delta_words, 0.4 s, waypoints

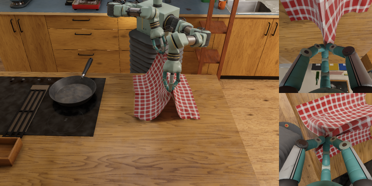R 147 770 1407, 31 89 -35, -70 -4 -71, 0, tips 0 -10 146, 4 4 147, -6 6 146. L 160 772 1022, -5 95 -32, 90 18 39, 0, tips 0 10 147, 4 -5 147, -7 -5 148. Camera 980, 0 62 79, 100 -1 0

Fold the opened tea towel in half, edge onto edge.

R right 16 up 86 away 6 tipaway 1 cw 3 tipright 6 open 10t500515492i480487484m518487487 L right 16 up 86 away 6 tipnear 1 ccw 2 open 12t500483491i482513485m522514484
